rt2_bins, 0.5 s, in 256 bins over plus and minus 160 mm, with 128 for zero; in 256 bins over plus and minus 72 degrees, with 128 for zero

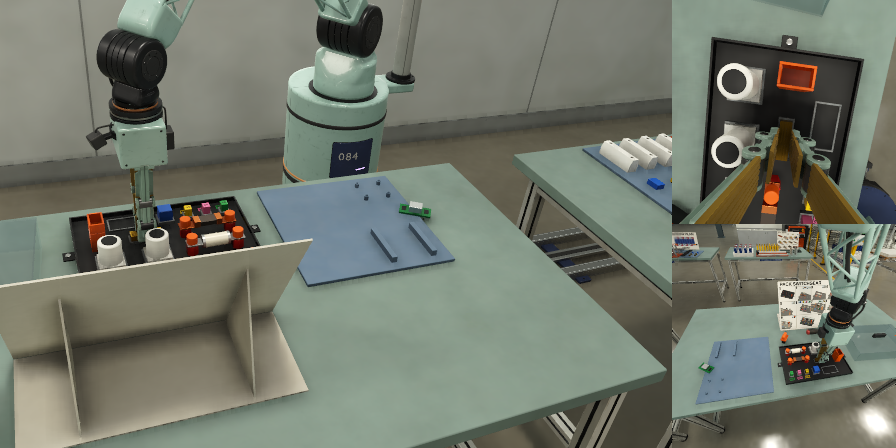R 548 -641 838, 0 0 -100, -100 0 0, 17. Base. Camera 1671 -789 1617, -74 37 -56, 38 92 10

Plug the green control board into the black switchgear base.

0 128 128 126 128 128 128 216 128 128 128
